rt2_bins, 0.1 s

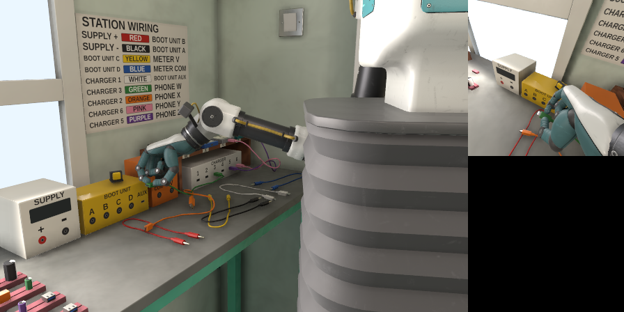R 480 -227 93, 22 39 -89, 95 -31 10, 2, tips 18 34 107, 18 56 109, 7 45 62, -10 43 56, -22 42 51. Base. Camera 169 580 361, 14 -96 -23, -99 -15 0

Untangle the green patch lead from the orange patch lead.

0 128 123 120 122 129 126 255 128 128 128 128 128 128 128 128 128 128 128 128 128 128 128 128 128 128
